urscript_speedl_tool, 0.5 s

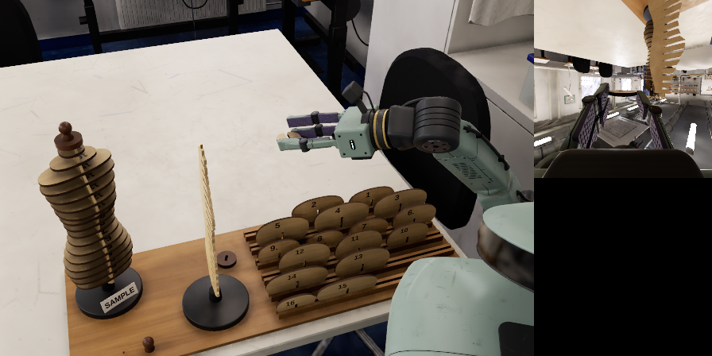R 46 555 813, -87 32 37, -39 0 -92, 43. Base. Camera 950, 0 62 78, 100 0 0

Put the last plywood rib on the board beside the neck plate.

speedl(in_tool([0.007, -0.044, -0.020, 0.00, 0.00, 0.00]), a=5)
rq_move(175)
set_base([0.000, 0.000, 0.000])
